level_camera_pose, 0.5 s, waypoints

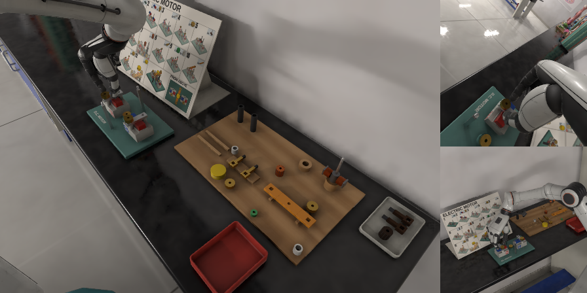R -343 514 725, -2 100 1, -82 -2 57, 14, tips 21 41 177, 22 91 178, 9 62 105, -14 58 94, -30 56 85. Base. Camera 606, -1 73 69, 100 1 0
R414629431498600501418498557014t500500500i500500500m500500500r500500500l500500500 B500500500

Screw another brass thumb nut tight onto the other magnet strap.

R413629428498600501418498557012t500503500i500499500
